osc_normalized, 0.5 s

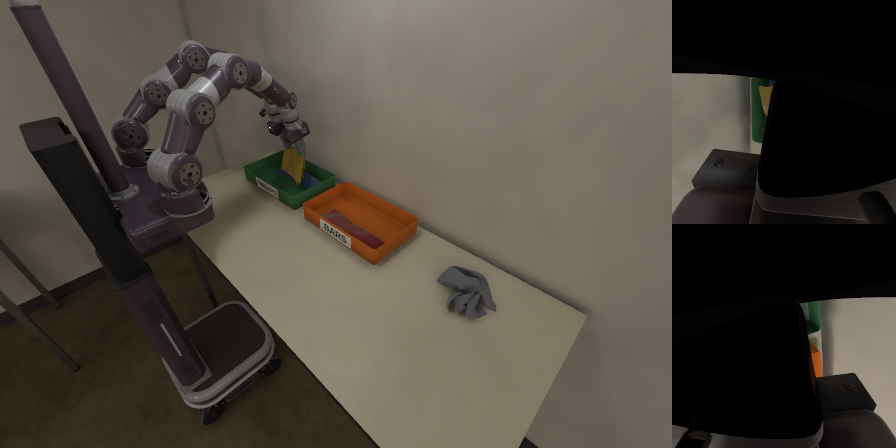R 571 -57 188, 21 -1 -98, 98 -3 21, 3. L 575 48 189, 22 -1 -98, -98 3 -22, 3. Base. Camera -135 -1025 760, 53 58 -62, 73 -69 -3

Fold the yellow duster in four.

[0.149, 0.003, -0.214, 0.010, -0.062, -0.004, 0.88, 0.143, 0.009, -0.219, -0.003, -0.055, 0.005, 1.00, 0.000, 0.000, 0.000]
